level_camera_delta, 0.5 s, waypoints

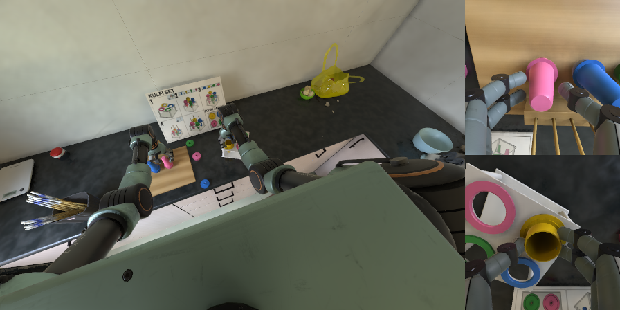R -20 722 470, 0 100 3, -91 1 -41, 34, tips 0 -27 145, 12 24 147, -12 23 147. L -365 749 377, 0 100 0, -94 0 -33, 38, tips 0 28 146, 12 -27 147, -12 -27 146. Base. Head -20 61. Camera 832, 0 88 48, 100 0 0

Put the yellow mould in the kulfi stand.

R500500499500500500514t500492500i500508500m500509500 L500500500500500500481t500490500i500510500m500510500 B500500500
